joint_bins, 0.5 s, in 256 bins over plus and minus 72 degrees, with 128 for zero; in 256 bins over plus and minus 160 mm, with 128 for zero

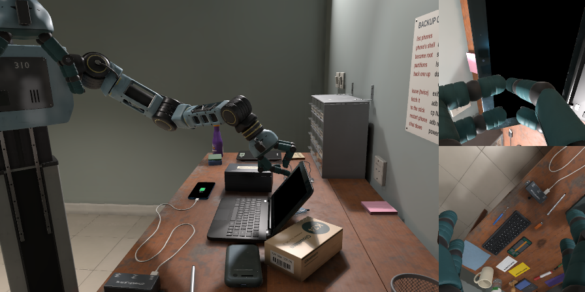R joints 116 -10 -106 33 -59 101 132, 551 19 409, 0 0 -100, 0 100 0, 112, tips 19 -66 131, 19 66 131, -19 66 131, -19 -66 131. L joints 24 49 -7 75 24 -69 40, 568 596 144, 44 43 -79, -56 -56 -61, 0, tips 1 0 132, 19 -13 105, -19 -13 106, -19 13 106. Torso joints 721. Camera 1145 -33 416, -80 56 -22, 58 81 -4

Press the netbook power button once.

128 128 128 127 128 128 128 255 128 128 128 128 128 128 128 128 128 128 128 128 111 137 138 133 150 120 122 0 128 128 128 128 128 128 128 128 128 128 128 128 128
